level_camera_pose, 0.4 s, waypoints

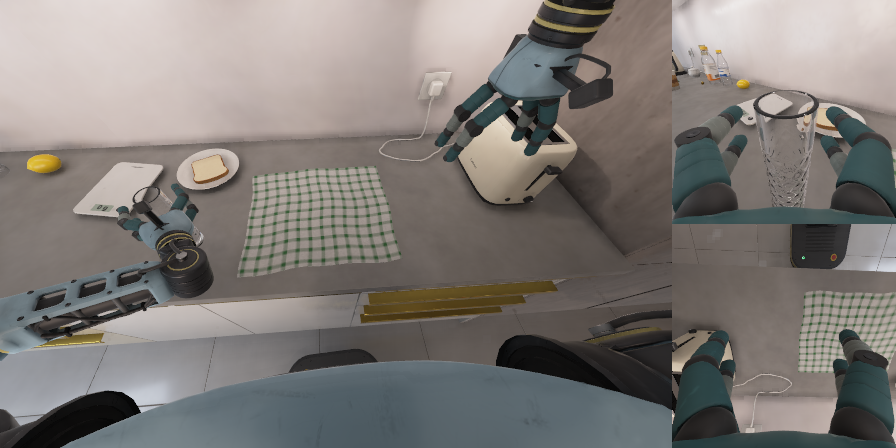R 239 222 305, 0 100 0, -99 0 -11, 112, tips 19 -66 131, 19 66 131, -19 66 131, -19 -66 131. L -397 388 312, -66 10 75, 75 4 66, 86, tips 19 52 131, 19 -51 131, -19 -51 131, -19 51 131. Base. Camera 537, 0 83 56, 100 0 0
R560556326500600500401500489112t500500500i500500500m500500500r500500500 L401597328434510575575504566086t500500500i500500500m500500500r500500500 B500500500

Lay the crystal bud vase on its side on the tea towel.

L403613325456500590590500544087
